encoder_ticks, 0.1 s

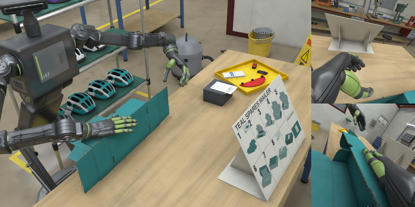R joints 55 47 -61 99 98 -40 -25, 503 -72 958, 5 42 -91, 48 78 39, 30, tips 57 104 74, 27 144 97, 4 153 102, -18 147 95, -40 123 85. L joints 46 59 -31 94 89 -53 41, 569 267 1066, 10 -76 -64, -99 -13 0, 60, tips 15 -9 125, 21 -84 126, 3 -84 126, -12 -85 122, -27 -87 109. Torso joints 441. Base. Camera 1268 -747 1768, -52 65 -55, 81 59 -7
2673,2579,1349,3171,3168,1591,1758,30,57,104,74,27,144,97,4,153,102,-18,147,95,-40,123,85,2570,2724,1692,3114,3062,1446,2514,60,15,-9,125,21,-84,126,3,-84,126,-12,-85,122,-27,-87,109,441,0,0,2048

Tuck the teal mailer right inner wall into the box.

2674,2578,1340,3170,3157,1585,1763,26,55,104,75,27,137,105,4,154,101,-18,148,95,-40,122,85,2563,2667,1686,3028,3062,1444,2411,60,15,-9,125,21,-84,126,3,-84,126,-13,-85,122,-27,-87,109,443,0,0,2048
